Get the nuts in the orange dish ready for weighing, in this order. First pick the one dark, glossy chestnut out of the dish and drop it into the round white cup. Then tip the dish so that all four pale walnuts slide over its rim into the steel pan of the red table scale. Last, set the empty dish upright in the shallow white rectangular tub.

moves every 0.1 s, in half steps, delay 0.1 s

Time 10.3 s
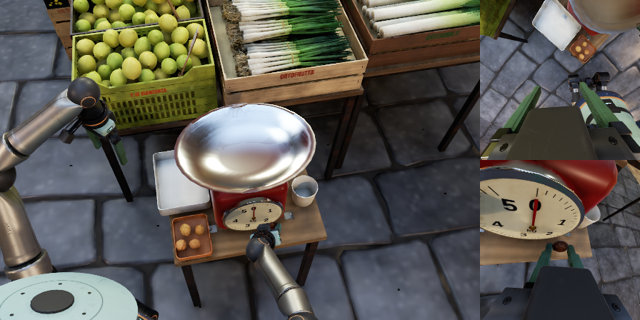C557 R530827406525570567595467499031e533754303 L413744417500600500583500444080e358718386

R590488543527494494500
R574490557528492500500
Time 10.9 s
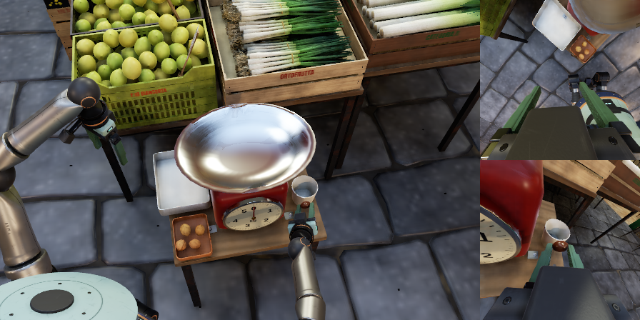C557 R552825426517548586595469498031e530767313 L413744417500600500583500444080e358718386

R504498580518488513500
R502494564516492510500e449558563 Le500502500
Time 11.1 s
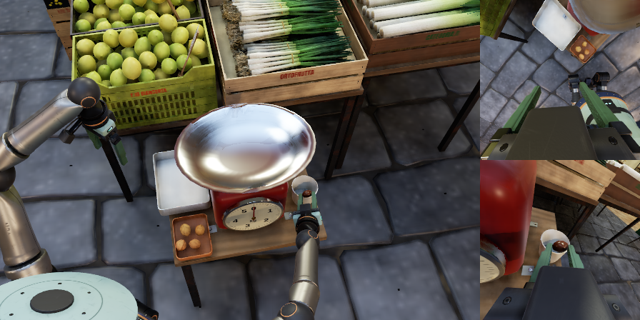C557 R554825435510542590597474501031e523771323 L413744417500600500583500444080e359718386

R497496547511494508500e458562541
R498500525
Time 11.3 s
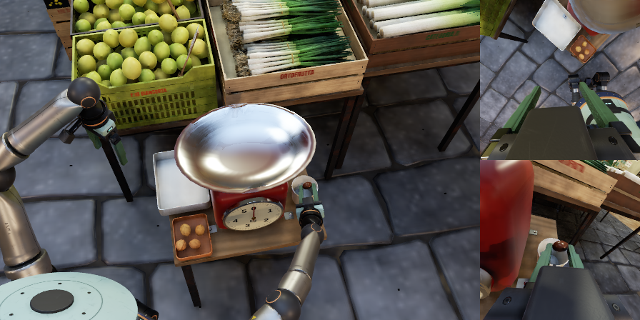C557 R554825441506538592597477503031e519778328 L413744417500600500583500444080e359718386

hold
hold
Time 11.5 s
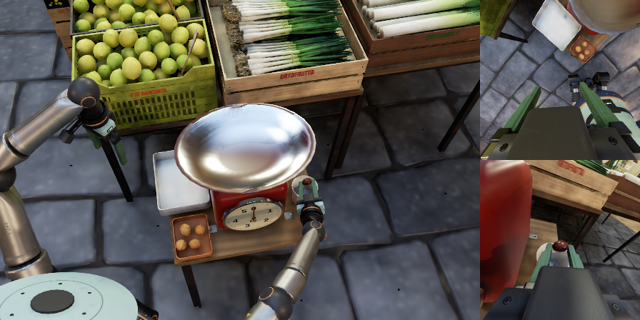C557 R553825443505537593598478503031e517779329 L413744417500600500583500444080e359718386

hold
R500514500
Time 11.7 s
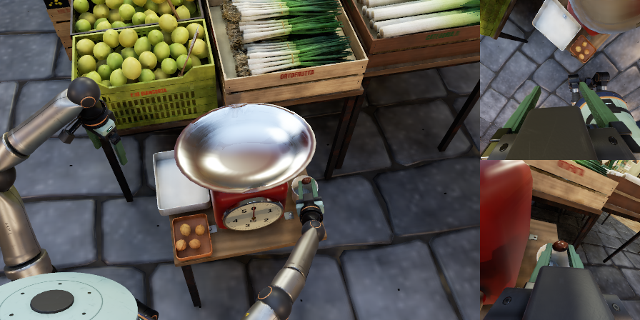C557 R553825443505537593598478503031e517779329 L413744417500600500583500444080e359718386

R500526498
R500530498
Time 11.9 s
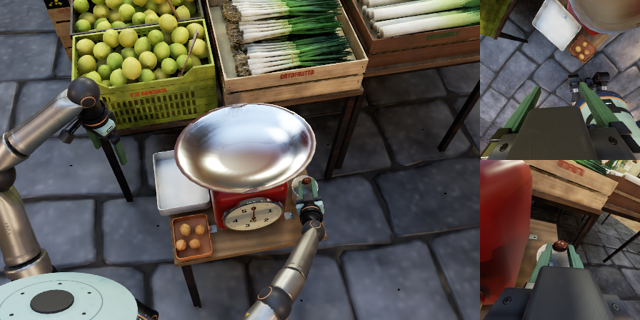C557 R553827443505537593598478503031e517782329 L413744417500600500583500444080e359718386

R500524500500500502514
R498514500500500502511
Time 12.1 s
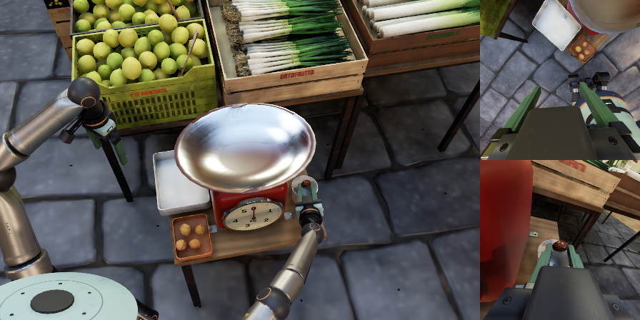C557 R554830443505537593598478503032e515785330 L413744417500600500583500444080e359718386

R500504500500500500500
hold
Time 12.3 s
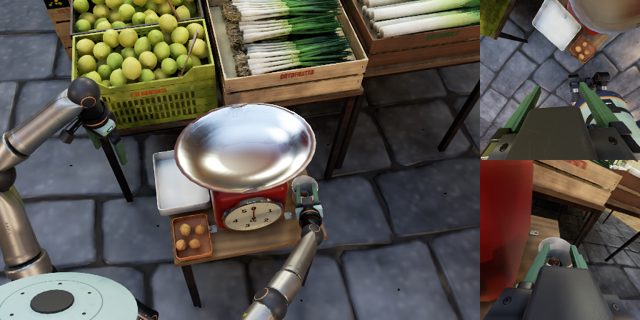C557 R553831443505537593598479503042e515786330 L413744417500600500583500444080e359718386

hold
hold
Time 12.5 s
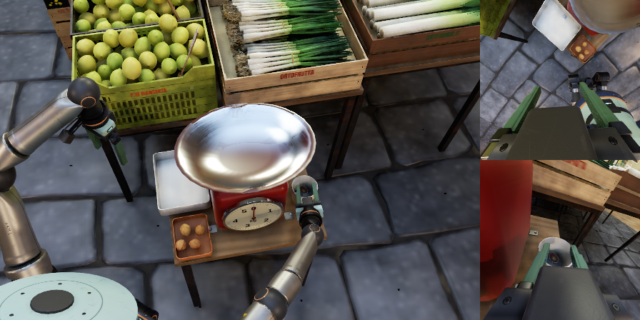C557 R553831443505537593598479503042e515786330 L413744417500600500583500444080e359718386

hold
hold
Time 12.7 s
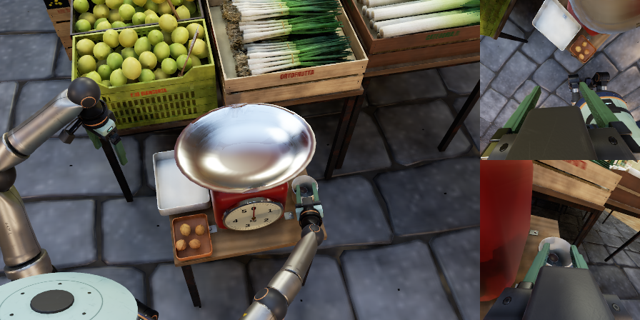C557 R553831443505537593598479503042e515786330 L413744417500600500583500444080e359718386

hold
R499488492 L494518503505504495500
